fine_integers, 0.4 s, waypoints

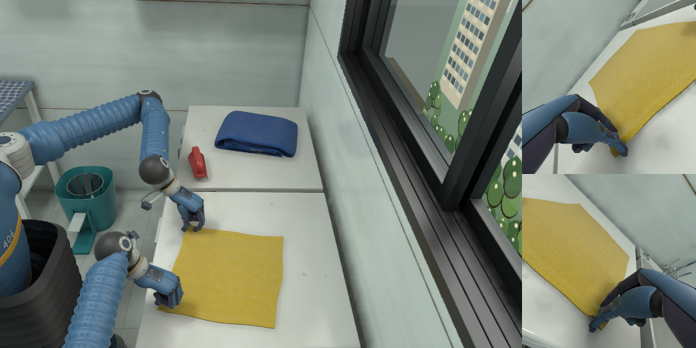R 561 -141 16, 0 0 -100, 99 -16 0, 12, tips 16 18 144, 15 55 142, 7 36 80, -9 32 71. L 601 132 16, 0 0 -100, -99 17 0, 10, tips 16 -21 145, 15 -57 142, 6 -36 80, -9 -31 71. Camera 749 -801 996, 6 78 -63, 100 -4 4
56091,-14083,1592,23952,20287,51,1232,1635,1842,14449,1507,5505,14199,661,3644,7970,-885,3166,7088,60092,13236,1625,-20210,24005,-4,989,1586,-2117,14451,1502,-5653,14213,603,-3560,7972,-880,-3147,7085

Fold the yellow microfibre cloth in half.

56295,-14073,1324,23983,20311,-7,51,1446,2420,14450,1514,4789,14183,696,3437,7998,-884,3174,7089,60289,13164,1352,-20227,24030,68,0,1486,-2697,14452,1517,-4844,14202,611,-3446,8005,-879,-3170,7118
